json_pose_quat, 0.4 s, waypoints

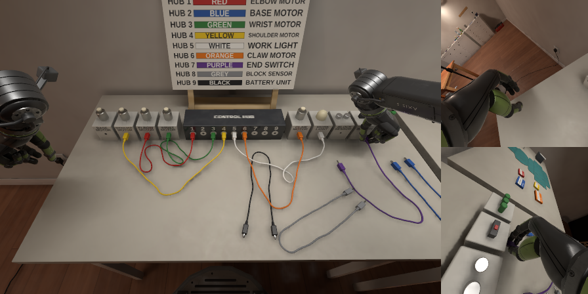R 530 -471 44, 2 -1 -100, -17 -99 0, 5, tips 13 36 124, 24 56 126, 6 56 125, -10 43 55, -22 42 51. L 384 427 145, 3 -1 -100, -1 -100 1, 23, tips 15 -28 124, 23 -65 125, 6 -66 125, -10 -40 66, -22 -40 59. Base. Head 0 52. Camera 97 0 550, 62 0 -79, 0 -100 0
{"right": {"position": [0.530, -0.471, 0.044], "rotation": [0.003, 0.996, -0.085, 0.013], "gripper": 0.005, "thumb": [0.013, 0.036, 0.124], "index": [0.024, 0.056, 0.126], "middle": [0.006, 0.056, 0.125], "ring": [-0.010, 0.043, 0.055], "little": [-0.022, 0.042, 0.051]}, "left": {"position": [0.384, 0.427, 0.145], "rotation": [0.003, 1.000, -0.006, 0.015], "gripper": 0.023, "thumb": [0.015, -0.028, 0.124], "index": [0.023, -0.065, 0.125], "middle": [0.006, -0.066, 0.125], "ring": [-0.010, -0.040, 0.066], "little": [-0.022, -0.040, 0.059]}, "base": [0.000, 0.000, 0.000], "head": [0.000, 0.906]}

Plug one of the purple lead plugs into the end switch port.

{"right": {"position": [0.536, -0.467, 0.044], "rotation": [0.004, 0.992, -0.126, 0.009], "gripper": 0.000, "thumb": [0.018, 0.066, 0.111], "index": [0.021, 0.041, 0.119], "middle": [0.005, 0.044, 0.119], "ring": [-0.010, 0.042, 0.056]}, "left": {"position": [0.384, 0.427, 0.146], "rotation": [0.002, 1.000, -0.004, 0.014], "thumb": [0.016, -0.027, 0.124], "index": [0.024, -0.066, 0.125], "middle": [0.006, -0.065, 0.125], "little": [-0.021, -0.040, 0.059]}}
